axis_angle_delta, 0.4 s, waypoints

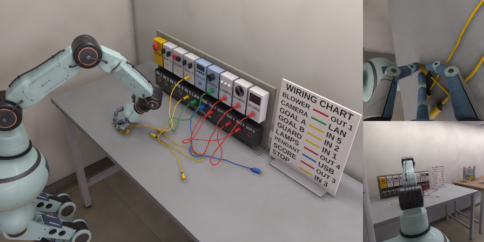R 403 -1 16, -44 59 -67, 40 -54 -74, 15, tips 0 -17 147, 14 6 146, -15 4 146. Base. Camera -138 -1333 1044, 45 67 -59, 83 -56 -1

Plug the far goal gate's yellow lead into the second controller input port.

position: 0.0 0.0 -0.3; rotation: 0.91 0.25 0.34 0.4; gripper: 2.2; thumb: 0.0 0.0 0.0; index: 0.2 0.6 0.2; middle: 0.0 1.1 0.1
base: 0.0 0.0 0.0
